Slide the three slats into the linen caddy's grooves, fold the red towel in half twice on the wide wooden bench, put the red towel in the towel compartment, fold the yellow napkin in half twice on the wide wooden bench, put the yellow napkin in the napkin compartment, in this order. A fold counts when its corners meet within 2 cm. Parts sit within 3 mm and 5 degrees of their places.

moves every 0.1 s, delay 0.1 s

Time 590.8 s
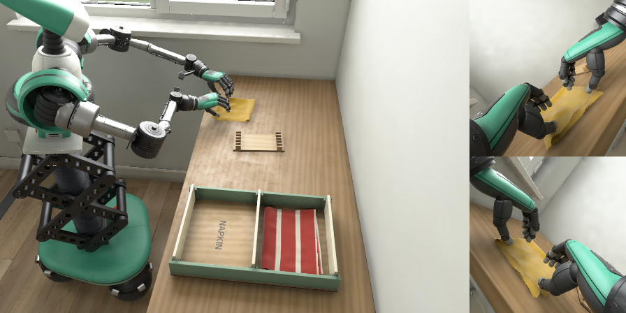C541 R487736595554581521576442529030t515524625i521569625m504569625r487570621l472572610e433696493 L489735620548581468432558545030t515476625i521431625m504431625r487430621l472428609e372686659

L500501501
R499500501 L501500502
R499500502 L501499503
R499500503 L500499502
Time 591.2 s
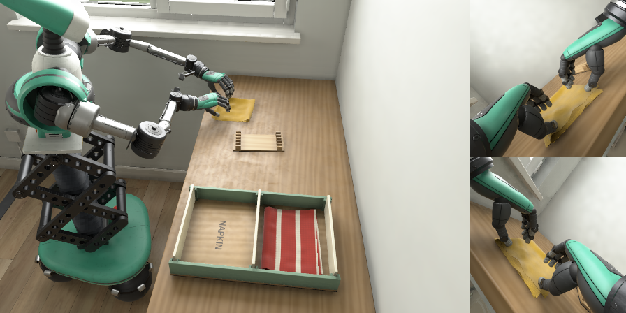C541 R487737595554581521576442529030t515524625i521569625m504569625r487570621l472572610e433696494 L490735621548581468432558545030t515476625i521431625m504431625r487430621l472428609e372686658

L500499502
R498499501 L500500502
R498500501 L501500503
R499500502 L501499503
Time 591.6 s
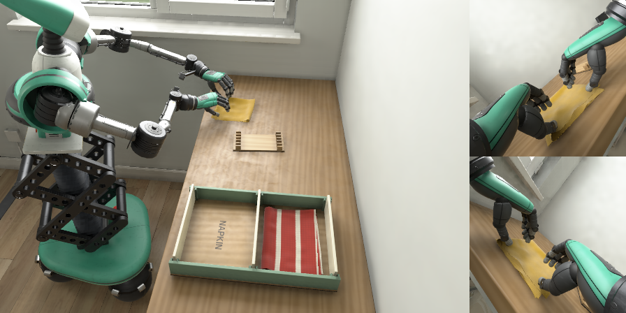C541 R486737596554581521576442529030t515524625i521569625m504569625r487570621l472572610e433696494 L490736621548581468432558545030t515476625i521431625m504431625r487430621l472428609e372686658

R499500501 L501499503
hold
R499500501 L500500502
R499500502 L500500502
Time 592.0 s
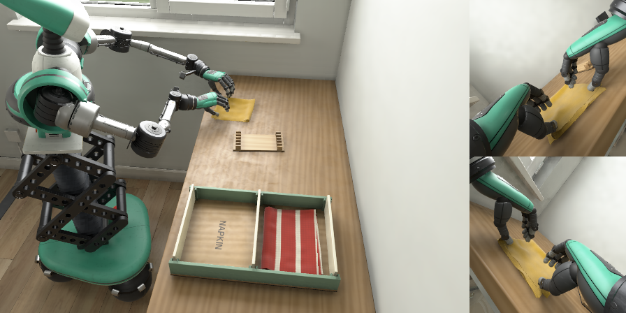C541 R486737596554581521576442529030t515524625i521569625m504569625r487570621l472572610e433697495 L490735623549581468432558545030t515476625i521431625m504431625r487430621l472428609e372686658

R499500502 L501500502
R499499502 L501500502
Rt501500500
hold
